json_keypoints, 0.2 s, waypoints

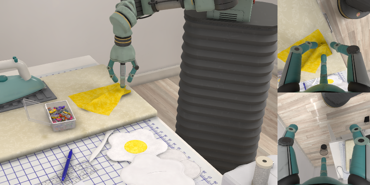R 453 4 267, 0 0 -100, 0 100 0, 142, tips 0 -82 147, 71 41 147, -71 41 147. L 359 455 57, 0 0 -100, -68 -73 0, 40, tips 0 29 146, 24 -14 146, -24 -14 146. Camera -40 1793 797, 21 -84 -49, -97 -26 3
{"right": {"points": [453.1, 4.4, 386.7, 452.8, -76.8, 266.8, 452.8, 85.3, 266.6], "thumb": [0.0, -81.8, 146.7], "index": [70.7, 40.8, 146.7], "middle": [-70.7, 40.8, 146.7]}, "left": {"points": [359.5, 455.1, 176.8, 339.1, 433.3, 56.8, 379.9, 477.5, 56.9], "thumb": [0.0, 28.8, 146.4], "index": [23.9, -13.8, 146.3], "middle": [-24.1, -13.9, 146.5]}}

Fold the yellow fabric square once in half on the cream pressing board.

{"right": {"points": [452.9, 4.1, 386.8, 452.7, -77.0, 266.9, 452.7, 85.1, 266.8]}, "left": {"points": [360.9, 465.8, 207.3, 338.1, 442.9, 87.3, 383.3, 489.2, 87.3], "thumb": [0.0, 30.5, 146.3], "index": [26.3, -15.0, 146.4], "middle": [-26.6, -15.1, 146.5]}}
